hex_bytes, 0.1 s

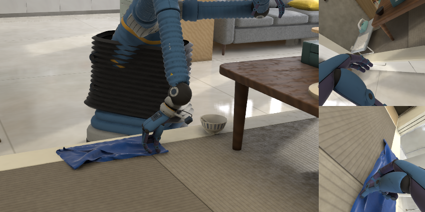R 0 728 1645, 1 98 19, -94 7 -33, 3, tips 17 30 144, 15 60 142, 6 35 81, -9 31 71. L 551 322 2447, 0 100 0, -94 0 33, 116, tips 15 27 139, 23 -111 142, 6 -111 142, -10 -112 137. Camera 749, 1 32 95, 100 -2 0

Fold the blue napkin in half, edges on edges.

8017FF80C800800800F67800800800800800800800800800800800800801800800800800800000800800800800800800800800800800800800
